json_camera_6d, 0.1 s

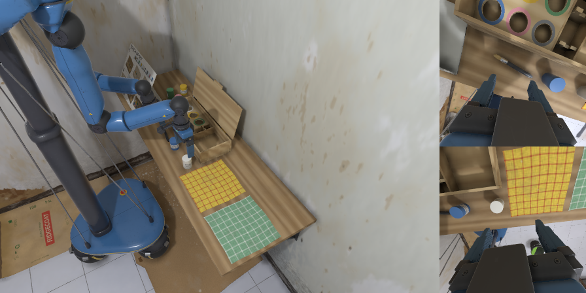R -151 4 1294, 1 71 70, 55 58 -60, 94. L -316 -134 1548, 16 61 78, 65 53 -54, 70. Base. Camera 1900, -1 -71 -71
{"right": {"position": [-0.151, 0.004, 1.294], "rotation": [0.833, -0.396, 0.387, 0.554, 0.581, -0.596], "gripper": 0.094}, "left": {"position": [-0.316, -0.134, 1.548], "rotation": [0.744, -0.592, 0.309, 0.649, 0.532, -0.544], "gripper": 0.070}, "base": [0.000, 0.000, 0.000]}

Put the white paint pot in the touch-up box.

{"right": {"position": [-0.152, 0.008, 1.290], "rotation": [0.833, -0.399, 0.383, 0.553, 0.585, -0.594], "gripper": 0.094}, "left": {"position": [-0.318, -0.132, 1.543], "rotation": [0.744, -0.595, 0.304, 0.649, 0.535, -0.542], "gripper": 0.070}, "base": [0.014, -0.056, -0.050]}
